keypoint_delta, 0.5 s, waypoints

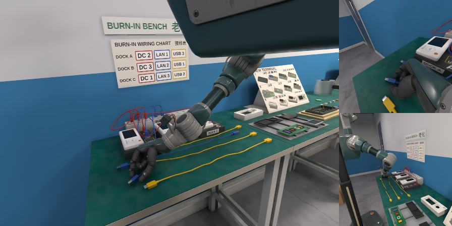R -125 329 408, -40 71 -58, -82 -1 57, 13, tips 15 27 124, 15 66 126, 6 44 74, -10 40 66, -21 39 60. Base. Camera 345, -2 31 95, 100 7 0

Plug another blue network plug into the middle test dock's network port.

R510493492496500502503500496i499499500m500500500r500500500l500500500 B500500500
